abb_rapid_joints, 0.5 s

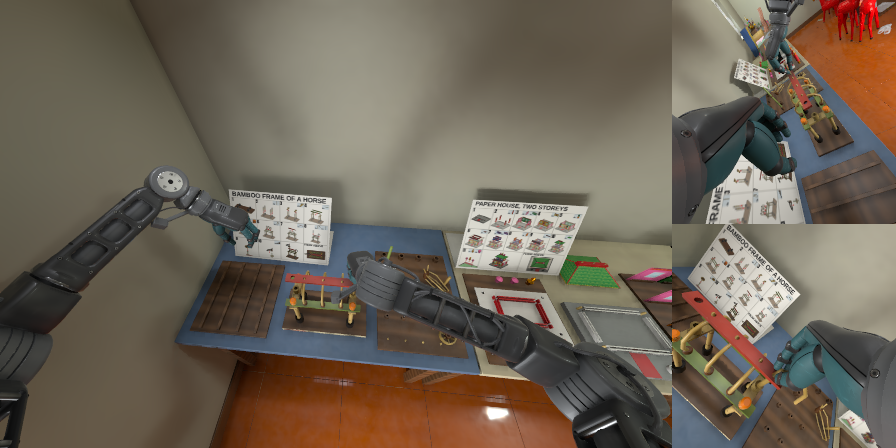R joints 61 30 -74 110 33 -81 61, 526 -21 280, 3 -2 -100, 97 23 2, 2, tips 15 37 124, 24 54 126, 6 54 126, -10 41 61. L joints 68 54 -61 77 109 -81 -66, 581 306 342, 1 0 -100, -10 100 0, 34, tips 15 -22 124, 24 -72 126, 7 -72 125, -10 -40 66. Torso joints 444. Base. Camera 237 7 855, 64 6 -76, 9 -100 0
T_ROB_R: MoveAbsJ [61.2,30.1,-74.1,109.9,32.9,-80.7,60.8], vmax, fine, tool0;
T_ROB_R: g_MoveTo 2.0;
T_ROB_R: Set_thumb [14.6,36.6,124.4];
T_ROB_R: Set_index [24.0,53.7,125.5];
T_ROB_R: Set_middle [5.8,53.6,125.7];
T_ROB_R: Set_ring [-9.7,41.4,61.2];
T_ROB_L: MoveAbsJ [68.0,53.9,-61.4,76.5,108.6,-81.4,-66.5], vmax, fine, tool0;
T_ROB_L: g_MoveTo 34.3;
T_ROB_L: Set_thumb [15.1,-22.3,124.1];
T_ROB_L: Set_index [24.2,-71.7,125.7];
T_ROB_L: Set_middle [6.7,-71.7,125.0];
T_ROB_L: Set_ring [-9.6,-40.2,65.8];
Set_torso [444.5];
Set_base [0.0,0.0,0.0];

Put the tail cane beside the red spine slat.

T_ROB_R: g_MoveTo 25.3;
T_ROB_R: Set_thumb [14.5,27.4,124.3];
T_ROB_R: Set_index [24.4,66.3,125.4];
T_ROB_R: Set_middle [5.8,67.0,125.6];
T_ROB_R: Set_ring [-9.7,40.3,64.9];
T_ROB_L: Set_thumb [15.1,-21.9,124.1];
T_ROB_L: Set_index [24.2,-71.4,125.4];
T_ROB_L: Set_middle [6.7,-72.3,125.0];
